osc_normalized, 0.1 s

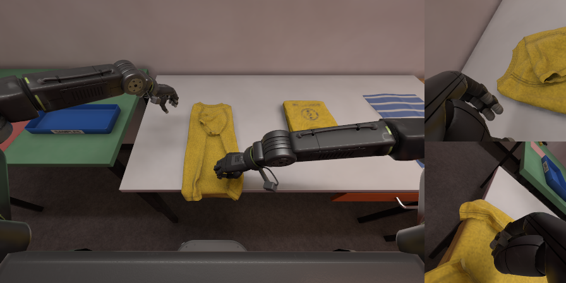R 342 -57 882, 0 0 -100, 18 98 0, 0, tips 18 63 85, 18 70 106, 3 73 105, -11 73 103, -23 75 92. L 600 161 942, 1 0 -100, -82 57 0, 30, tips 13 -18 105, 17 -60 106, 4 -61 105, -11 -61 102, -23 -63 92. Base. Head 0 54. Camera 127 0 1383, 58 0 -81, 0 -100 0

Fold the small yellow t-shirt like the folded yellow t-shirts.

[0.000, 0.000, 0.000, 0.000, 0.000, 0.000, 0.99, 0.000, 0.000, 0.000, 0.000, 0.000, 0.000, 0.000, 0.000, 0.000, 0.000, 0.000, 0.000, 0.000, 0.000, 0.000, 0.000, 0.000, 0.000, 0.000, 0.000, 0.000, 0.26, 0.000, 0.000, 0.000, 0.000, 0.000, 0.000, 0.000, 0.000, 0.000, 0.000, 0.000, 0.000, 0.000, 0.000, 0.000, 0.000, 0.000, 0.000, 0.000, 0.000]
